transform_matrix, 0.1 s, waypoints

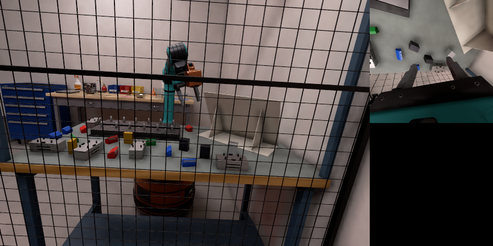R 741 28 235, 15 31 -94, -27 93 26, 73. Base. Camera 1563 -170 346, -95 20 -25, 19 98 6
matrix: -0.952 -0.267 0.152 0.741 -0.211 0.928 0.308 0.028 -0.223 0.261 -0.939 0.235; gripper: 0.073
base: 0.000 0.000 0.000

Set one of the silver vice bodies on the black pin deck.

matrix: -0.985 -0.128 0.119 0.761 -0.107 0.979 0.172 -0.054 -0.138 0.156 -0.978 0.212
base: 0.000 0.000 0.001
